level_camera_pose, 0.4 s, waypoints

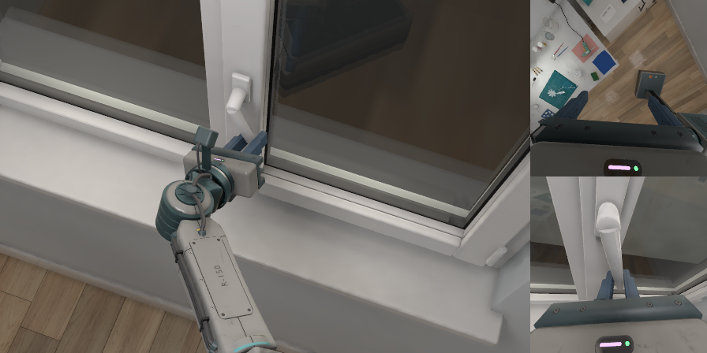R 13 1063 523, 46 45 77, 89 -32 -34, 17. L -1165 832 -245, 0 100 0, 90 0 44, 110. Camera 2442, 3 92 40, 100 -3 0
R503766381546545577589468466017 L209708189500600500590500544110

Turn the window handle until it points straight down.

R495767385532547582594493467000
